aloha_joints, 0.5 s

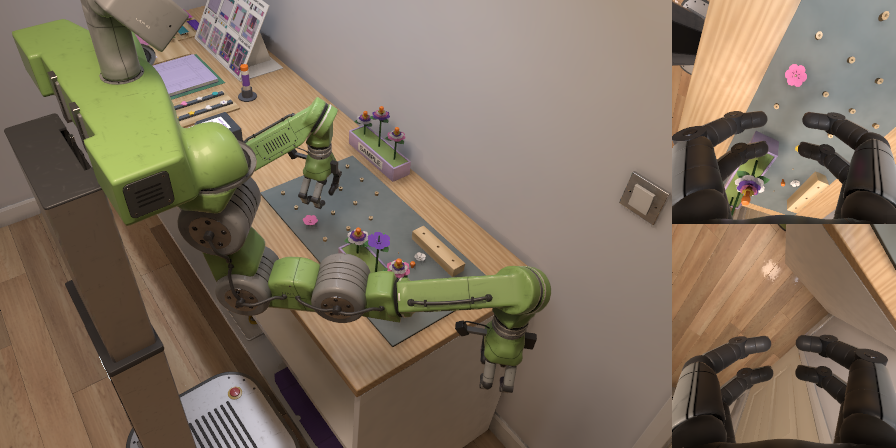R joints 44 11 70 27 129 136 40, 444 -553 165, 0 0 -100, 72 69 0, 24, tips 19 -20 130, 18 20 131, -18 20 130, -18 -20 130. L joints -15 -20 81 51 121 146 -16, 471 91 142, 0 -1 -100, 89 46 0, 34, tips 19 25 130, 18 -25 130, -18 -25 130, -18 24 130. Torso joints 754. Base. Camera -178 -898 1180, 42 59 -69, 82 -57 0
[-0.261, -0.357, 1.421, 0.896, 2.119, 2.556, -0.287, 0.27, 0.019, 0.025, 0.130, 0.018, -0.025, 0.130, -0.018, -0.025, 0.130, -0.018, 0.024, 0.130, 0.775, 0.192, 1.214, 0.463, 2.246, 2.378, 0.706, 0.19, 0.019, -0.020, 0.130, 0.018, 0.020, 0.131, -0.018, 0.020, 0.130, -0.018, -0.020, 0.130, 0.754, 0.000, 0.000, 0.000]

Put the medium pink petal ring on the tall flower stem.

[-0.140, -0.370, 1.186, 0.988, 2.322, 2.271, -0.354, 0.25, 0.019, 0.024, 0.131, 0.018, -0.024, 0.131, -0.018, -0.024, 0.131, -0.018, 0.024, 0.131, 0.775, 0.193, 1.213, 0.463, 2.246, 2.377, 0.706, 0.19, 0.019, -0.019, 0.130, 0.018, 0.019, 0.131, -0.018, 0.020, 0.130, -0.018, -0.020, 0.130, 0.754, 0.000, 0.000, 0.000]
